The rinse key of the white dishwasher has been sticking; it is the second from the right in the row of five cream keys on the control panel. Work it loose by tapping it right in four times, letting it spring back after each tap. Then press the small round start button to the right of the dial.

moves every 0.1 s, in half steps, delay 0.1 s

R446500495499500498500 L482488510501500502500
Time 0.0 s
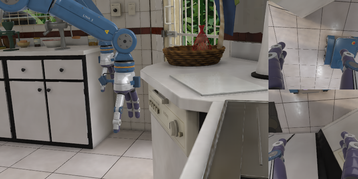C512 R491571484497600499533502594126t500425646i512574647m488574647e416474479 L470568615503600500467501406126t500575645i512426647m488426647e416451646

L484492515502496499500
L489496512503494491500
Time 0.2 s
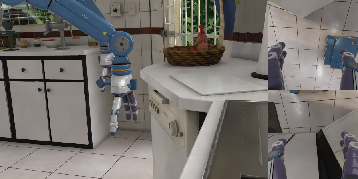C512 R489570483500600499534501594126t500425646i512574647m488574647e416471479 L470569616501600501468501405126t500575645i512426647m488426647e417450645

L493500506506490484500
L502506506509484474500
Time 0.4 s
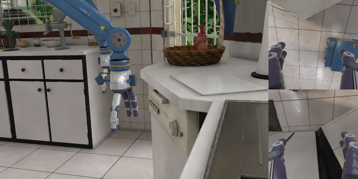C512 R489569484501600499534500594126t500425646i512574647m488574647e417464479 L471570616507600502471504405126t500575645i512426647m488426647e418450645

L507508504508482471500
L507506504505482474500
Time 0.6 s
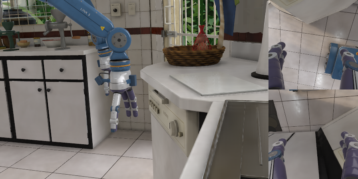C512 R489569484501600499534500594126t500425646i512574647m488574647e417465479 L473572616517598507478511403126t500575645i512426647m488426647e419450644

L506504507505484474500
L506506507505484474500
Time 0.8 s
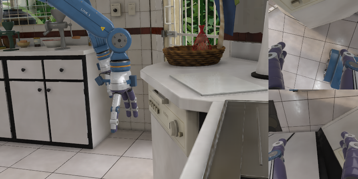C512 R489569484501600499534500594126t500425646i512574647m488574647e417465479 L475573615526596510485514402126t500575645i512426647m488426647e422449641

L508506506503484476500
L512506505503486476500
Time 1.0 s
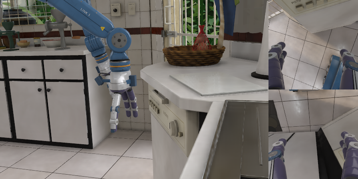C512 R489569484501600499534501594126t500425646i512574647m488574647e417465479 L477575615534593513492517402126t500575645i512426647m488426647e426448638

L514510504503484474500
L515514502502484470500
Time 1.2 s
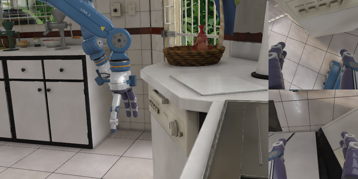C512 R489569484501600499534500594126t500425646i512574647m488574647e417465479 L479576615541590516499518402126t500575645i512426647m488426647e431448633

L517518501501484468500
L516520499501482468500
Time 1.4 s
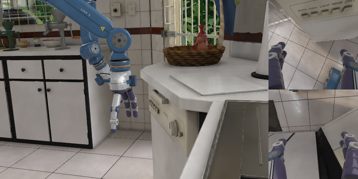C512 R489569484501600499534500594126t500425646i512574647m488574647e417465479 L481578614550584520507519402126t500575645i512426647m488426647e438450626

L516522499501482468500
L516522499502484466500
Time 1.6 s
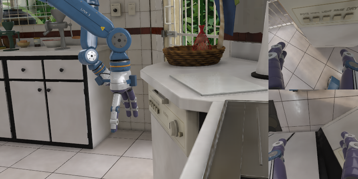C512 R489569484501600499534500594126t500425646i512574647m488574647e417465479 L484581614558578524515518403126t500575645i512426647m488426647e444454617

L515522500501484466500
L515524500501484466500
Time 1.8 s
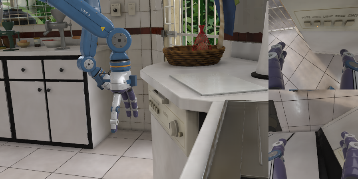C512 R489569484501600499534500594126t500425646i512574647m488574647e417465479 L486584614566570527523516404126t500575645i512426647m488426647e449460607

L515524500501484466500
L515524500501484466500
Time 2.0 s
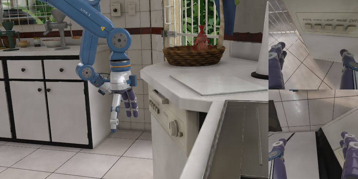C512 R489569484501600499534500594126t500425646i512574647m488574647e417465479 L488587613573561531530512405126t500575645i512426647m488426647e451468598

L515524500501484466500
L515524500501486466500
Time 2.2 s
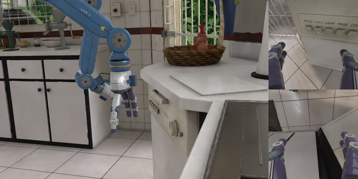C512 R489569484501600499534500594126t500425646i512574647m488574647e417465479 L490589613578552535537508407126t500575645i512426647m488426647e451476590

L513520500502486470500
L509512502502488479500
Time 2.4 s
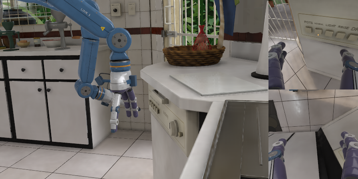C512 R489569484501600499534500594126t500425646i512574647m488574647e417465479 L492592613582542539542503409126t500575645i512426647m488426647e449485584

L505506503500494487500
L501500502500498494500
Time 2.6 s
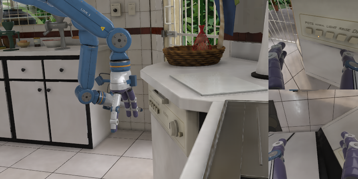C512 R489569484501600499534500594126t500425646i512574647m488574647e417465479 L493593613583536543546500411126t500575645i512426647m488426647e447491580

hold
hold
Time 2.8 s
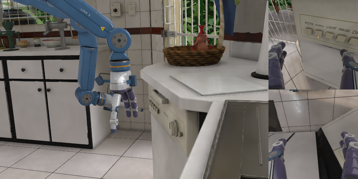C512 R489569484501600499534501594126t500425646i512574647m488574647e417465479 L494593613583535543546499411126t500575645i512426647m488426647e447492580

hold
hold
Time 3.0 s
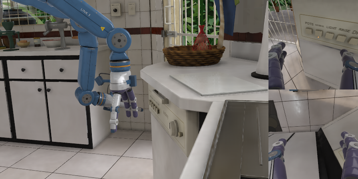C512 R489569484501600499534501594126t500425646i512574647m488574647e417465479 L494593613583535543546499411126t500575645i512426647m488426647e447492579

hold
L493496506
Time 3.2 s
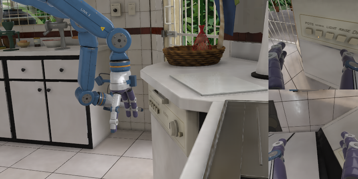C512 R489569484501600499534501594126t500425646i512574647m488574647e417465479 L494593613583535543546499411126t500575645i512426647m488426647e447492579

L493494506
hold
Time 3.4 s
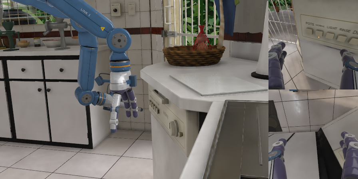C512 R489569484501600499534501594126t500425646i512574647m488574647e417465479 L493593613583535543546499411126t500575645i512426647m488426647e447492580

hold
hold
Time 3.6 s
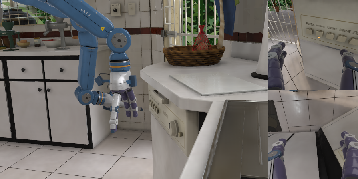C512 R489569484501600499534501594126t500425646i512574647m488574647e417465479 L493593613583535543546499411126t500575645i512426647m488426647e447492580

L533500507501500502500
L567502514
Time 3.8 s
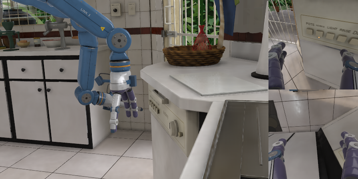C512 R489569484501600499534501594126t500425646i512574647m488574647e417465479 L494593613583535543546500411126t500575645i512426647m488426647e447492580

L567500514
L553498511
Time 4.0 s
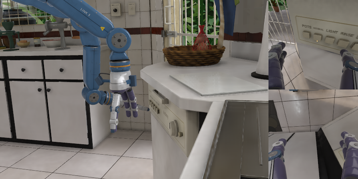C512 R489569484501600499534500594126t500425646i512574647m488574647e417465479 L503594615583535543546500411126t500575645i512426647m488426647e447492581

L529496508
L507494504
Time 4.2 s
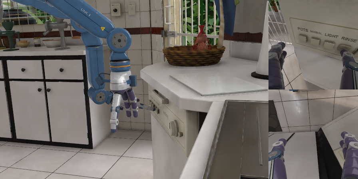C512 R489569484501600499534500594126t500425646i512574647m488574647e417465479 L507594616583536543546500411126t500576645i512426647m488426647e447493582

L490494501
L475496499
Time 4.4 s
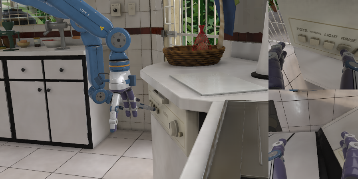C512 R489569484501600499534500594126t500425646i512574647m488574647e417465479 L507594616583536542545500411126t500575645i512426647m488426647e446493582

L475498499
L488496501
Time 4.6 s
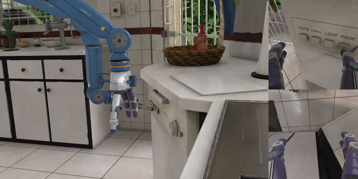C512 R489570484501600499534501594126t500425646i512574647m488574647e417465479 L505594615583536542545500411126t500575645i512426647m488426647e447492582

L510494505
L525496507
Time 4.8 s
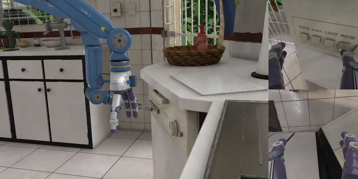C512 R489570484501600499534501594126t500425646i512574647m488574647e417465479 L505594615583536543546500411126t500575645i512426647m488426647e447492582

L521498506
L505496503
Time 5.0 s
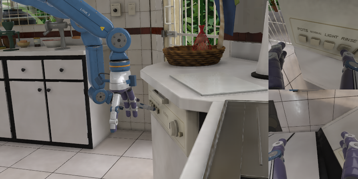C512 R489569484501600499534500594126t500425646i512574647m488574647e417465479 L507594616583536542546500411126t500576645i512426647m488426647e446493582

L490494501
L475496499
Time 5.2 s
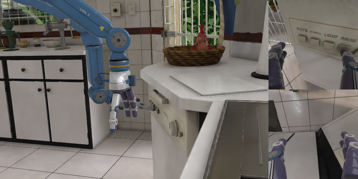C512 R489569484501600499534501594126t500425646i512574647m488574647e417465479 L507594616583536542545500411126t500575646i512426647m488426647e446493582

L475496499
L486496502
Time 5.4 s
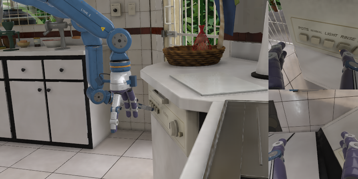C512 R489570484500600499534501594126t500425646i512574647m488574647e417465479 L505594615583536542545500411126t500575645i512426647m488426647e447492582

L510496505
L527496507
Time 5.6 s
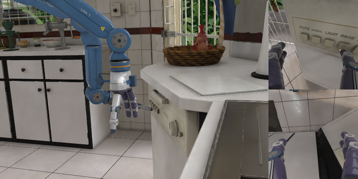C512 R489569484501600499534501594126t500425646i512574647m488574647e417465479 L504594615583536543546500411126t500575645i512426647m488426647e447492582

L523496506
L506496505
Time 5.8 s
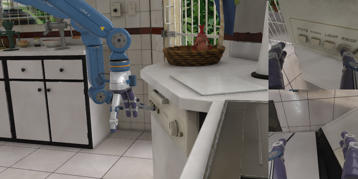C512 R489569484501600499534500594126t500425646i512574647m488574647e417465479 L507594616583536542546500411126t500575645i512426647m488426647e447493582

L490496501
L475496499
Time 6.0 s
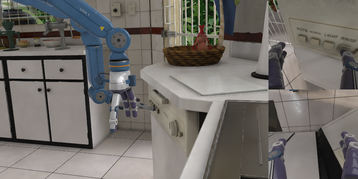C512 R489569484501600499534501594126t500425646i512574647m488574647e417465479 L507594616583536542545500411126t500575646i512426647m488426647e446493582

L475496499
L488496501
